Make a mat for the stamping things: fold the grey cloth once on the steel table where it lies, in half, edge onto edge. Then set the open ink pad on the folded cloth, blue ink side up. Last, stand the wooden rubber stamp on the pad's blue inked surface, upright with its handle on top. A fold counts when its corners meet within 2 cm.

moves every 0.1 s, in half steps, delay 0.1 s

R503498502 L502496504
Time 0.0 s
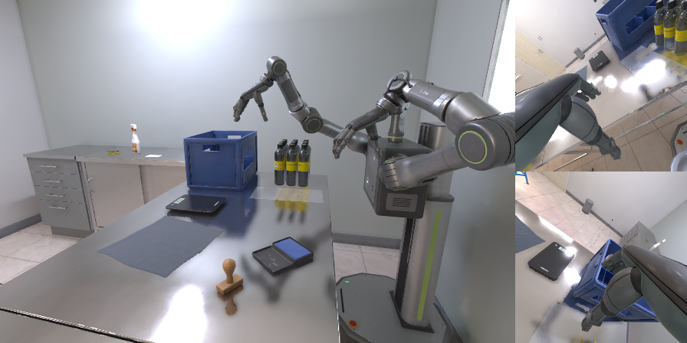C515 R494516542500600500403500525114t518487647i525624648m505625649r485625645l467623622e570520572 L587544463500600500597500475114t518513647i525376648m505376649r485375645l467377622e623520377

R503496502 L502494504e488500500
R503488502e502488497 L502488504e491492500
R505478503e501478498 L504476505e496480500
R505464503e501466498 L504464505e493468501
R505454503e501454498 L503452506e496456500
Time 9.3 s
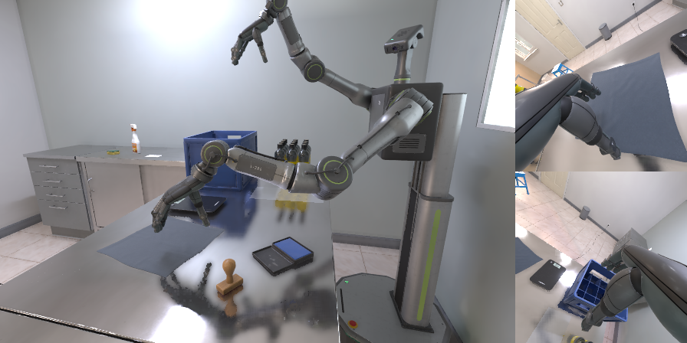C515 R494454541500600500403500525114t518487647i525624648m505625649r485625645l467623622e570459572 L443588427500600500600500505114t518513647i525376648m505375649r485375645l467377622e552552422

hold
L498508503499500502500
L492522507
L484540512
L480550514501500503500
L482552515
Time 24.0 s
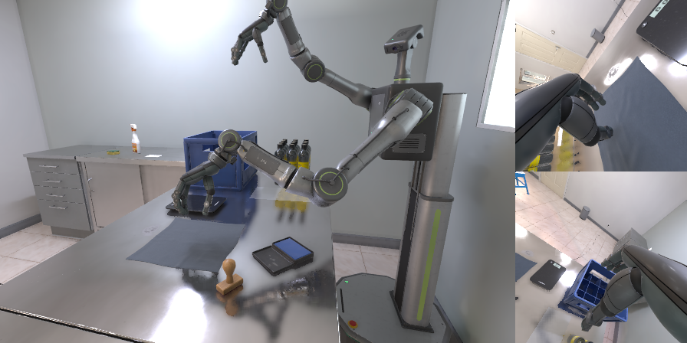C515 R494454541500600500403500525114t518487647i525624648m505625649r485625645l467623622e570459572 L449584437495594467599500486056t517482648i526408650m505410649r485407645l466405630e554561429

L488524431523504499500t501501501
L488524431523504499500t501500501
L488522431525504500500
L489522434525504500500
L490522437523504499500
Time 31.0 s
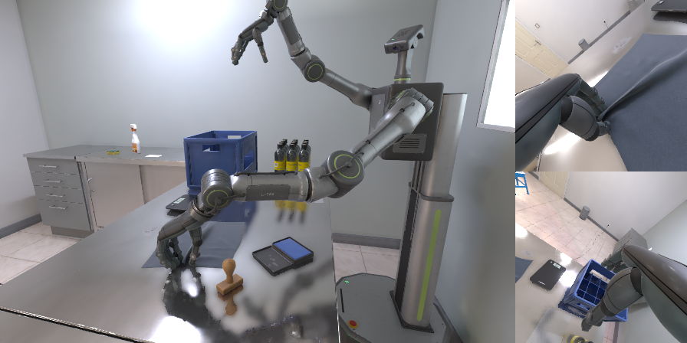C515 R494454542500600500403500525114t518487647i525624648m505625649r485625645l467623622e570459572 L449603402499600500597501475018t517466648i525430650m505430649r486430645l467429630e556547413

Lt501493500i500506500m500505500r500506500l500505500
Lt501493500i500506500m500505500r500506500l500505500
Lt500493499i500506499m500505500r500506500l500505500
Lt500493499i500507499m500505500r500506500l500505500
Lt500494500i500506499m500505500r500505499l500505500
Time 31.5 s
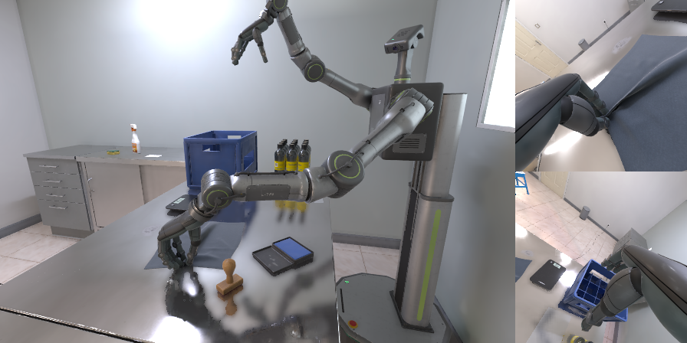C515 R494454542500600500403500525114t518487647i525624648m505625649r485625645l467623622e570459572 L449603402499600500597501475001t518457648i526439649m505438649r485440645l467437630e556547413

Lt500495500m500505500
hold
Lt501483495i498509497m500505498
Lt503469487i497517492m500508495
Lt505458479i497523489m501511493
Lt506459480i499524489m501511494
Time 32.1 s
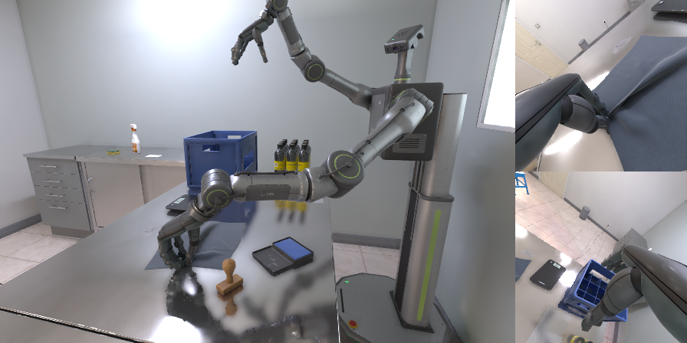C515 R494454542500600500403500525114t518487647i525624648m505625649r485625645l467623622e570459572 L449603403499600500597501475000t516455648i522439650m504441649r485442644l467440630e556547413

hold
hold
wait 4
L506500506
L505494507501498498500
L506486510503498499500
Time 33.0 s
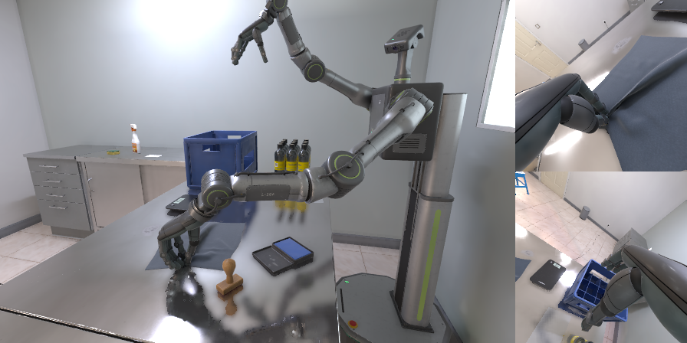C515 R494454542500600500403500525114t518487647i525624648m505625649r485625645l467623622e570459572 L449603403499600500597501475000t517454648i525439650m504441649r485442644l467440630e556547413

L506476515505496498500
L506466517505496498500
L505460519505496498500
L506462517505496498500
L506470515
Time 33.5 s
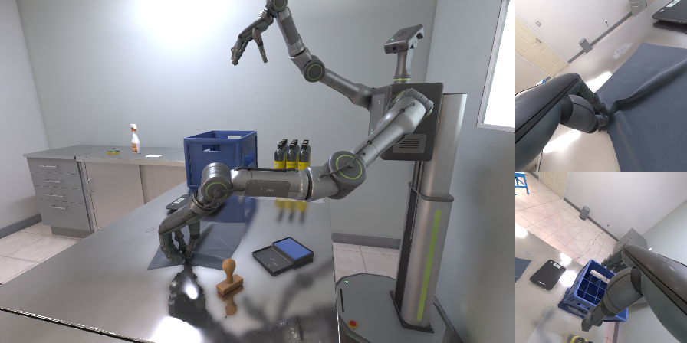C515 R494454542500600500403500525114t518487647i525624648m505625649r485625645l467623622e570459572 L449598406500600503597500477000t517454648i525439650m504441649r485442644l467440630e557547412

L506478510504498500500
hold
hold
hold
hold
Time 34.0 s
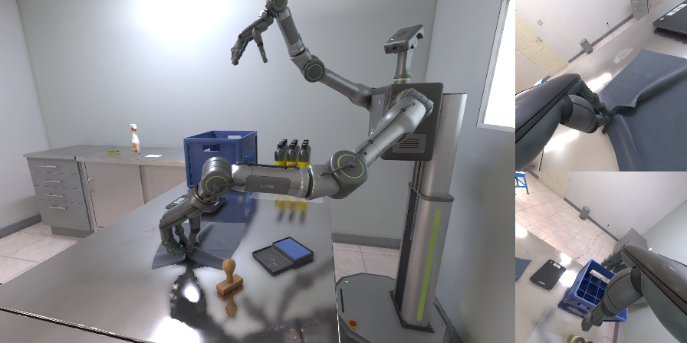C515 R494454541500600500403500525114t518487647i525624648m505625649r485625645l467623622e570459572 L449596407500600505598501478000t517454648i525439650m504441649r485442644l467440630e557546411

hold
hold
hold
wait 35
L505486512500498500500
L506476522503496499500
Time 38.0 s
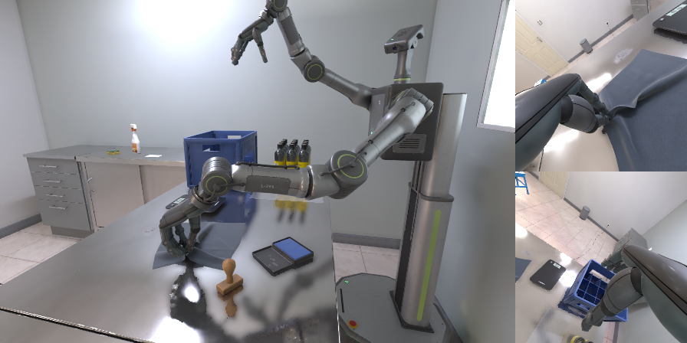C515 R494454541500600500403500525114t518487647i525624648m505625649r485625645l467623622e570459572 L449596407500600506598501478000t517453648i525439650m504441649r485442644l467440630e557546411

L509460537505492498500
L510450547507490499500
L511440557507488499500
L514438561507486499500
L513442562503486499500
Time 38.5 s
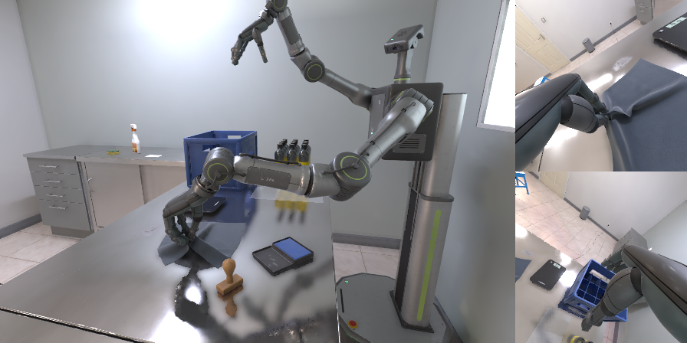C515 R494454541500600500403500525114t518487647i525624648m505625649r485625645l467623622e570459572 L450588415500600509599501484000t517453648i525439650m504441649r485442644l467440630e559547409

L513452562496486500500
L508466562486488501500
L507478561474490501500
L506488559464490503500
L506494559457490503500
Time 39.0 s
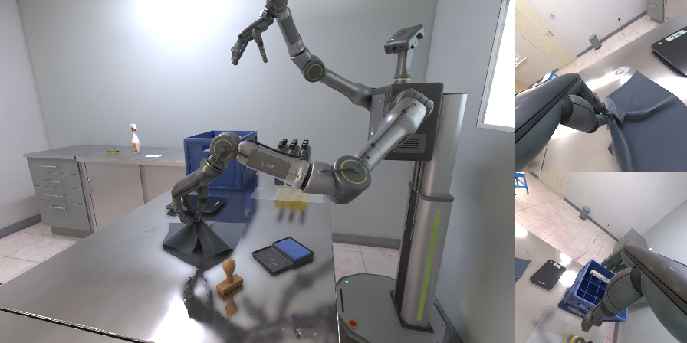C515 R494454542500600500403500525114t518487647i525624648m505625649r485625645l467623622e570459572 L452581426499600501600501493000t517453648i525439650m504441649r485443644l467440630e559552413

L506498559454490504500
L504500558454492504500
L505500556455492502500
L505500551455492502500
L505500544462492502500
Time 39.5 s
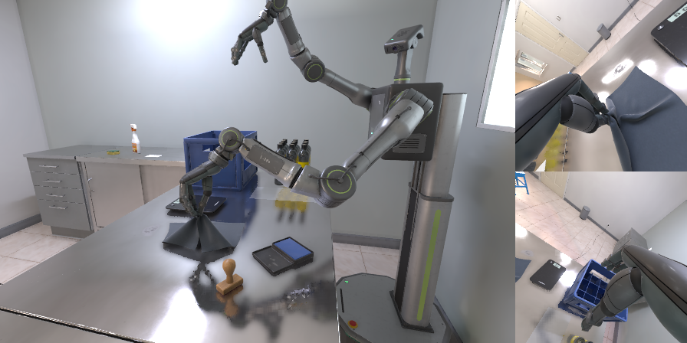C515 R494454542500600500403500525114t518487647i525624648m505625649r485625645l467623622e570459572 L452581436498596472600502499000t517453648i525438650m504441649r485443644l467440630e555562429

L505500535469494501500
L503498523
hold
hold
hold
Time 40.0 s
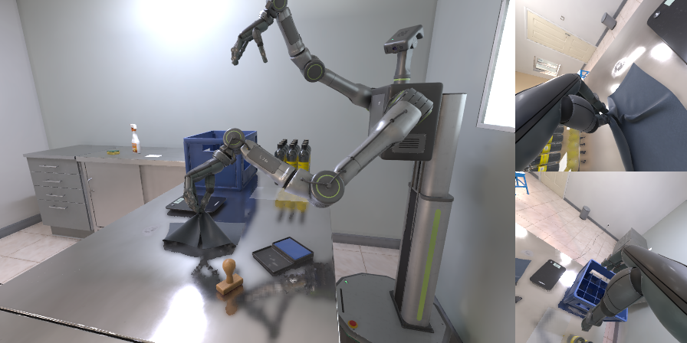C515 R494454542500600500403500525114t518487647i525624648m505625649r485625645l467623622e570459572 L452581440498590457600503502000t517453648i525438650m504441649r485443644l467440630e553566437

L503498502
hold
hold
hold
hold
hold
L503496502
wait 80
L504500509496496502500
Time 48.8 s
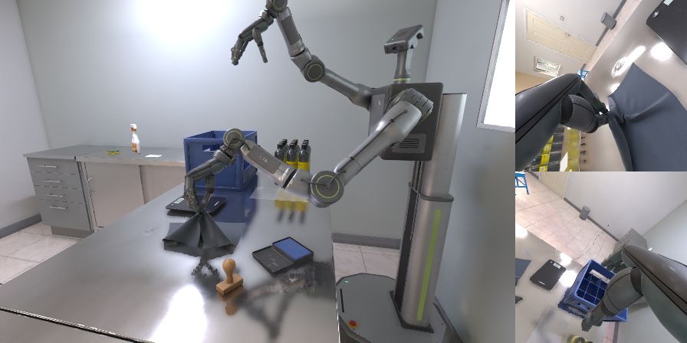C515 R494454541500600500403500525114t518487647i525624648m505625649r485625645l467623622e570459572 L452581440498590457600503502000t517453648i525438650m504441649r485443644l467440630e553566437

L505506516492490507500
L506512531486486508500
L508518539481480512500
L510524552479480513500
L509530558479478513500
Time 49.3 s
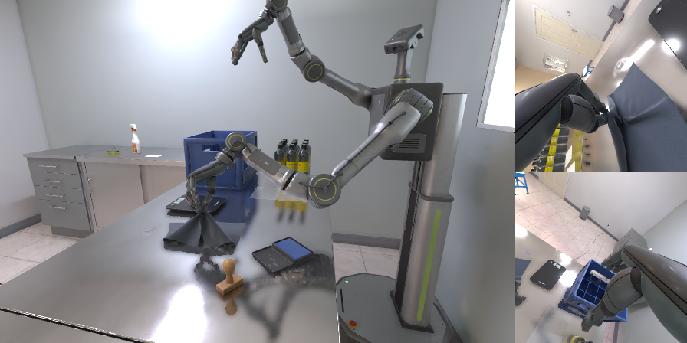C515 R494454542500600500403500525114t518487647i525624648m505625649r485625645l467623622e570459572 L453584445497586449599509511000t517453648i525438650m504441649r485443644l467440630e554572447

L507536561479482513500
L505538560480484511500
L505532551483488509500
L504524541487492506500
L505514528491496504500
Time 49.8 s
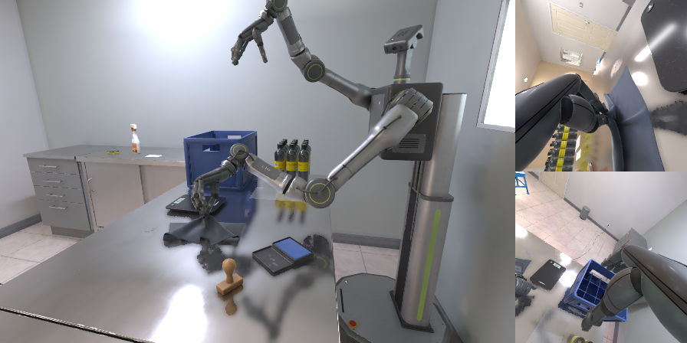C515 R494454542500600500403500525114t518487647i525624648m505625649r485625645l467623622e570459572 L454591455498579439596518520000t517453648i525438650m504441649r485443644l467440630e557578464

hold
L503500506
hold
hold
hold
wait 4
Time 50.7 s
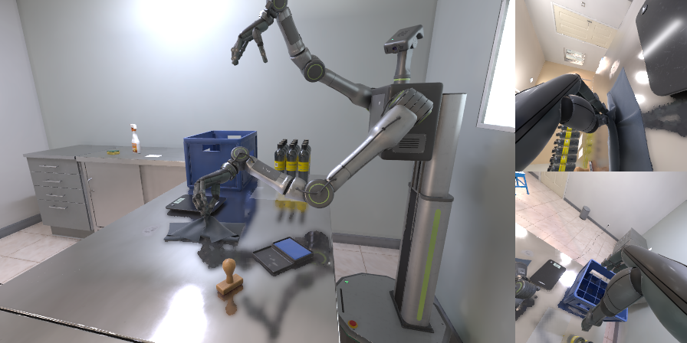C515 R494454542500600500403500525114t518487647i525624648m505625649r485625645l467623622e570459572 L454592457497578437596519520000t517453648i525438650m504441649r485443644l467440630e557579466

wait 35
L502502504
L501510507
L499520511
L497528514497500501500
L496532519
L496532519
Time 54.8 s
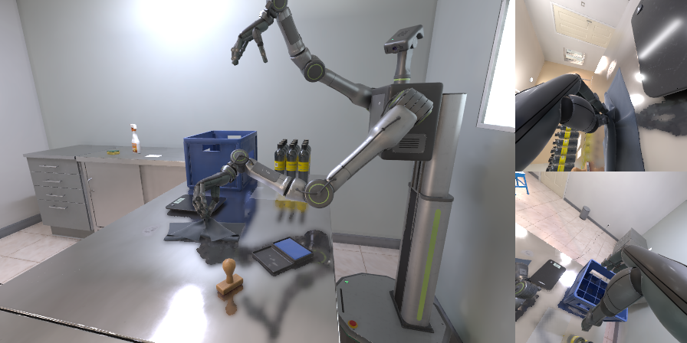C515 R494454542500600500403500525114t518487647i525624648m505625649r485625645l467623622e570459572 L453596459497577437596519519000t517453648i525438650m504441649r485443644l467440630e558580468

L498528515
L498520512499500502500
L500512509
hold
hold
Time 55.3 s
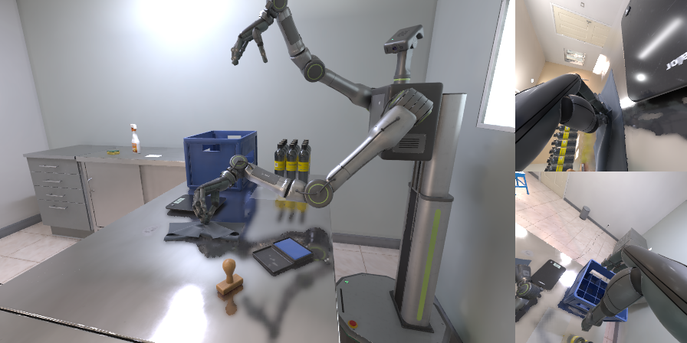C515 R494454541500600500403500525114t518487647i525624648m505625649r485625645l467623622e570459572 L452600461497577436596520519000t517453648i525438650m504441649r485443644l467440630e558581471

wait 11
Lt506462481
Lt504475488i499513494m501502497r499493501l499493501
Lt502500497i500494499m500487500r500487501l499484501
Lt501519500i500479499m500481500r500477501l500476500
Lt501523501i499478499m500477500l501483499
Lt500522502i500481500r500490499
